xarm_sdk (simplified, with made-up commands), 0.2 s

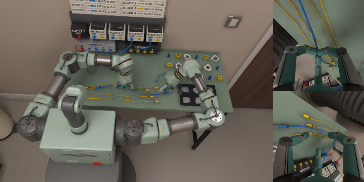R 386 -364 999, 0 55 -84, 0 84 55, 59, tips 0 -38 147, 33 19 147, -32 19 147. L 407 -161 948, 1 0 -100, 100 -7 1, 4, tips 0 5 132, 12 -6 131, -10 -6 130. Base. Camera -302 -198 2035, 53 -3 -85, 2 -100 5
right.set_servo_cartesian([385.9, -364.1, 999.4, 146.9, 0.0, 180.0])
right.set_gripper_position(354)
right.move_thumb(0.0, -37.7, 146.7)
right.move_index(32.7, 18.8, 146.5)
right.move_middle(-32.5, 18.6, 146.7)
left.set_servo_cartesian([406.9, -161.3, 948.4, 179.6, -0.2, 85.7])
left.set_gripper_position(23)
left.move_thumb(0.0, 4.5, 131.9)
left.move_index(11.8, -6.4, 130.9)
left.move_middle(-9.8, -6.5, 130.4)
base.move(0.0, 0.0, 0.0)

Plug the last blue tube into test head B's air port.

right.set_servo_cartesian([386.2, -364.1, 999.2, 146.9, 0.0, 180.0])
right.set_gripper_position(353)
right.move_thumb(0.0, -37.8, 146.7)
right.move_index(32.1, 18.4, 146.4)
right.move_middle(-32.6, 18.6, 146.7)
left.set_servo_cartesian([405.1, -162.1, 1015.1, 180.0, -0.2, 86.2])
left.set_gripper_position(0)
left.move_thumb(0.0, 1.6, 129.9)
left.move_index(8.8, -5.1, 129.3)
left.move_middle(-9.7, -6.2, 129.7)
base.move(-0.1, 0.0, 0.0)
